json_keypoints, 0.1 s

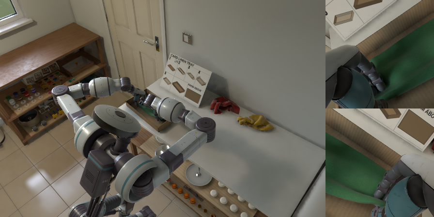R 626 230 832, -16 1 -99, 99 -5 -16, 16, tips 21 41 153, 30 77 154, 6 77 155. L 624 460 832, -16 1 -99, -99 4 16, 17, tips 21 -39 153, 30 -77 155, 6 -77 154. Base. Camera -260 -816 2293, 47 53 -71, 71 -70 -6
{"right": {"points": [645.7, 228.9, 950.3, 608.3, 230.7, 834.9, 643.7, 229.0, 829.0], "thumb": [21.2, 40.7, 153.2], "index": [29.8, 77.4, 154.1], "middle": [5.7, 76.8, 154.6]}, "left": {"points": [643.5, 459.1, 950.1, 605.7, 460.6, 834.7, 642.5, 459.0, 828.7], "thumb": [21.4, -39.0, 153.0], "index": [29.9, -76.9, 154.6], "middle": [5.7, -76.6, 154.4]}, "base": [0.0, 0.0, 0.000]}

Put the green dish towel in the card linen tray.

{"right": {"points": [641.7, 230.1, 950.5, 598.4, 231.9, 837.0, 635.2, 230.1, 829.2], "thumb": [21.5, 38.8, 153.1], "index": [30.1, 76.5, 154.9], "middle": [5.8, 77.6, 154.6]}, "left": {"points": [642.9, 459.1, 949.3, 600.0, 460.6, 835.7, 636.7, 459.0, 828.0], "thumb": [21.5, -38.7, 153.0], "index": [29.8, -77.3, 154.1], "middle": [5.8, -76.8, 154.4]}}
